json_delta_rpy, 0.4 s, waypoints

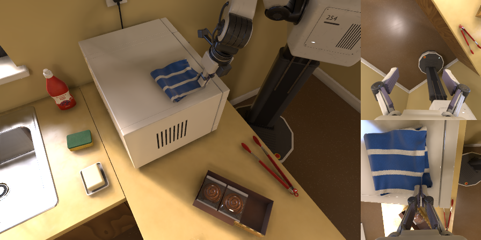R 517 -461 308, -9 -25 -96, -74 67 -10, 1. L 564 247 400, 0 0 -100, 0 -100 0, 96. Camera 1034 -419 844, -54 -12 -84, -27 96 4

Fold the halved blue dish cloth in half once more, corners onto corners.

{"right": {"position": {"x": -1.8, "y": 0.7, "z": 2.9}, "rotation": {"roll": 0.0, "pitch": -0.1, "yaw": 0.0}, "grip": 0.00}, "left": {"position": {"x": 0.0, "y": 0.2, "z": -0.1}, "rotation": {"roll": -0.1, "pitch": -0.1, "yaw": 0.0}}}
